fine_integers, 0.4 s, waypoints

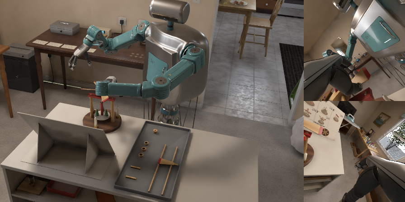R 484 -295 230, 0 0 -100, 100 0 0, 96, tips 15 -12 123, 21 106 124, 4 106 125. L 445 44 222, -33 -38 -87, 53 69 -50, 24, tips 14 -26 124, 21 -65 125, 4 -64 126. Base. Camera 1205 1465 1157, -50 -69 -53, -83 56 6
48441,-29506,23023,-22204,-22222,-3,9600,1503,-1192,12311,2122,10562,12425,404,10615,12531,44452,4378,22225,-9306,-27047,7110,2381,1434,-2576,12390,2109,-6549,12524,401,-6365,12552,0,0,0

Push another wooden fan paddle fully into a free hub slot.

48437,-29516,23038,-22211,-22224,4,9600,1501,-1189,12311,2123,10560,12426,403,10614,12531,43416,2559,22362,-4824,-28933,7784,930,1514,-3402,12201,2076,-5907,12349,420,-6180,12420,9,-3,0
